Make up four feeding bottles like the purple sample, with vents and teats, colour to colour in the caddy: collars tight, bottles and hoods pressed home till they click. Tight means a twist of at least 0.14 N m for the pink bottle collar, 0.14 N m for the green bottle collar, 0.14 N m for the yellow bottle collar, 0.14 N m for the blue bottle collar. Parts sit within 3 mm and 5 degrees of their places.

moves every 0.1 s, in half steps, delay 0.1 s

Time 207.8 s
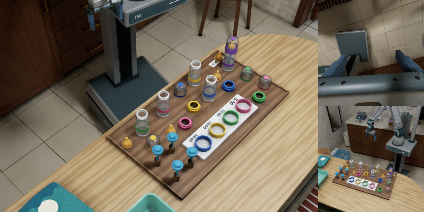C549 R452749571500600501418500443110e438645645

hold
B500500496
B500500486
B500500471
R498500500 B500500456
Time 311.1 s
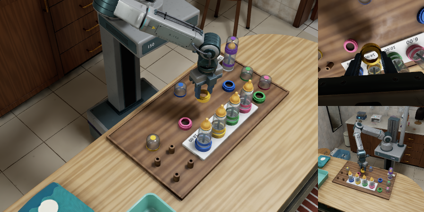C549 R546775505500600500587500550044e464690527

R536414441
R539424438500498500500
R544454432500496500500
R544492432500494502500
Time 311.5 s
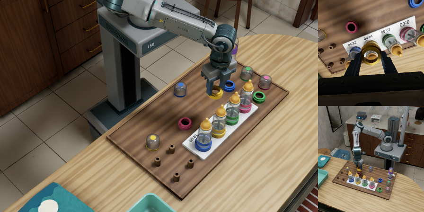C549 R554760492500600501585499552044e473689525

R528540454498496502500
R511572482498498500500
R500568498
R498548500
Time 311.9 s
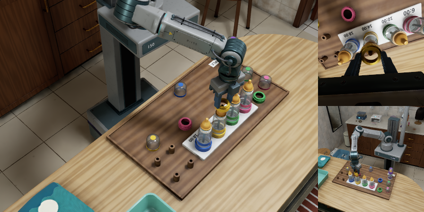C549 R558771486500600500584500554044e479697521

R500524502
hold
R500500500
hold
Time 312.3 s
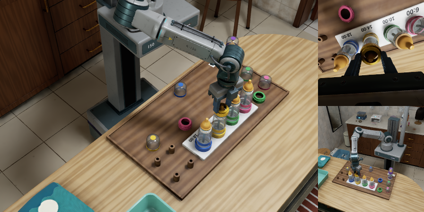C549 R558774486500600500584500554044e479698521

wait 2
R500502500
R500504500
R500508500
R500510500
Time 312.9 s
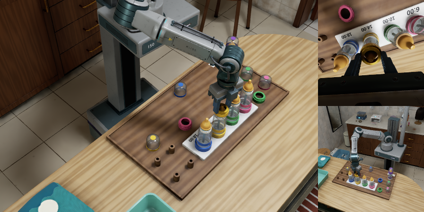C549 R558775486500600500584500554044e479699520

R500510500
R500506500
R500504500
R500506500
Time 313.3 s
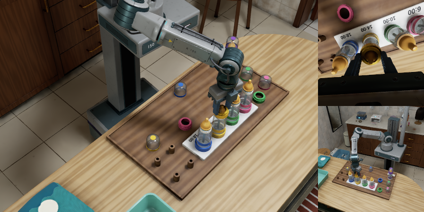C549 R558776486500600500584500554044e479700520

hold
hold
hold
R500508500500538500500
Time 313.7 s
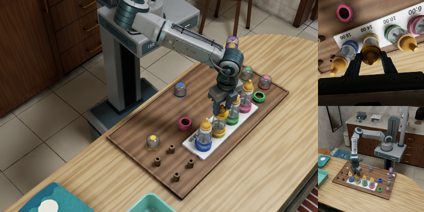C549 R558777486500600500584500554044e479700520

R500514500500580500500
R500516500500602500500
R498518500500612500500
R498522500500616500500
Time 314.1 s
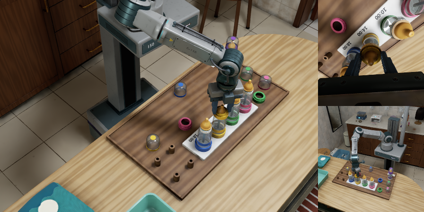C549 R558778486500600500600500498044e481696521

R498526500500616500500
R500524500502616500500
R500526498502618500500
R500526498500618500500e523478510
